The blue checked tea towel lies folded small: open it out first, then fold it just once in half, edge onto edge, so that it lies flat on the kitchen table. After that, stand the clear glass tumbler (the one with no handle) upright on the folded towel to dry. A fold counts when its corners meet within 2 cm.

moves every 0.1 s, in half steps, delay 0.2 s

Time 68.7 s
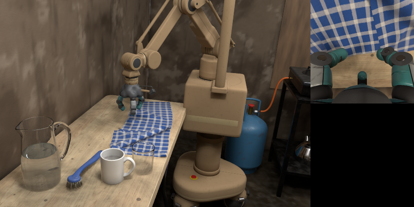C521 R476626562500600501425501433063t500458620i536521620m464521620e536511620

R470498465500534500500
R471498464500534500500
R471498464499534501500
R474498466499532501500
R480498475499526501500
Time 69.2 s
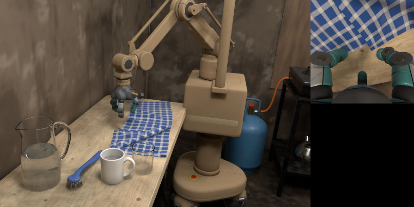C521 R467625551501600501407501464063t500457620i536521620m464521620e532520615

R484498482500518500500
R491498492500510500500
R497498497
hold
hold
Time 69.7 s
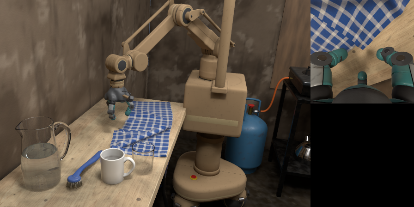C521 R463625546501600501402501480063t500457620i536521620m464521620e530524613

R499528501499494501500
R496554501500488500500
R494568500500486500500
R497564500500490500500
R500554500
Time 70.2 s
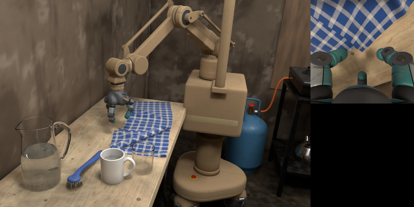C521 R462632546500600501403500475063t500457620i536521620m464521620e528530611

R500542500500498500500
R500524500
hold
hold
hold
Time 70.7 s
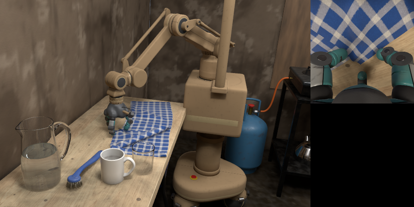C521 R462643546500600501404500472063t500457620i536521620m464521620e526536609

R501500501
R501502501
R500504500
R500506500
R500506500
R500504500
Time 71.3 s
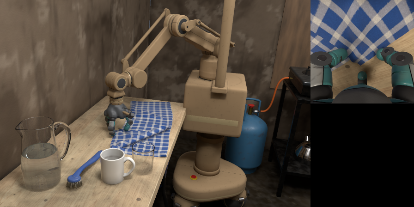C521 R462644546500600501404500472063t500457620i536521620m464521620e526536609

R500506500
R500508500
R500500500
hold
hold
hold
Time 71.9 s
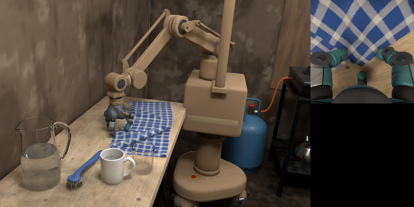C521 R462645546501600501404501472063t500458619i536521620m464521620e526537609

R500500500
hold
Rt500502500i498499500m502499500
Rt500506500i495497500m505497500
R501500499t500509500i492495500m508495500
R503500497t500511500i490494500m510494500
R503500497t500512500i489494500m511494500
R503500497t500512500i489494500m511494500
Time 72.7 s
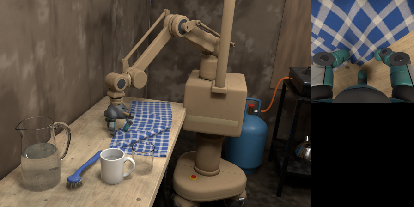C521 R462644546500600501404500472049t500465620i530518620m470517620e526537609

R503502497t500505498i493496497m507496497
R503502497t500512493i484491489m516491489
Rt500518488i478487481m522487481
R503500497i481489484m519489484
R504498499t500509495i489494492m511494492
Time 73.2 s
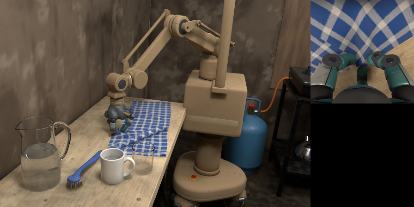C521 R463645545500600501404500472019t500478616i516509615m484509615e526537608

R504498499t500504498i494497496m505497497
Rt500504498i495497496m504498497
R503500497t500504498i495497496m503498497
Rt500503499i497498498m502499499
R503498497t500502500i498499499m501500500
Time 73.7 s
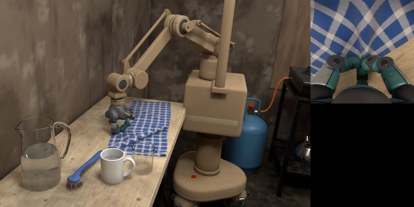C521 R463645545500600501404500472001t500485613i508505611m493504610e526536608

R503498500t500501500i499500500m500500501
Rt500500501i500500501m499501502
Rt500499501i502501502m498501503
Rt500498502i503502503m497502504
Rt500497502i504502503m496502503
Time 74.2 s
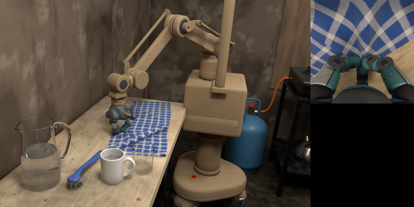C521 R464645544500600501404500472004t500485615i510506613m491505613e527536608

R500498500t500495504i506503508m494503508
R500494500t500499503i502501507m498501506
R500490500i499500505m500500505
Rt500503501
R501496499t500504501i497498499m503498500
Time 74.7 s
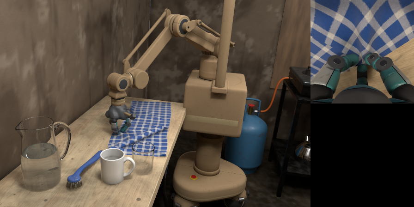C521 R464644544500600501404500472015t500481619i515509622m485509621e527536608

R501494499t500505500i497498498
R504486499t500505500
R506480497t500506499
R506474494t500505499i498499499
R507470493t500505498i497498498
